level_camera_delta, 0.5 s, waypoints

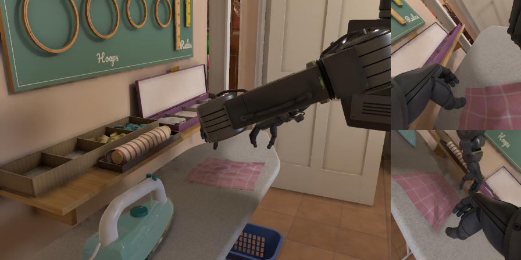R 233 411 1115, -12 99 1, -99 -12 8, 34, tips 12 16 104, 18 63 105, 4 63 105, -11 63 103, -23 65 92. L 64 411 1138, -2 98 20, 15 21 -97, 35, tips 12 -16 104, 17 -63 105, 3 -63 105, -11 -63 102, -23 -65 91. Base. Camera 1366, 0 30 95, 100 0 0

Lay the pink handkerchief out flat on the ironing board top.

R449515513498523493508t500495500i500503500m500503500r500503500l500503500 L503506372489427494506t500503500i500497500m500497500r500497500l500497500
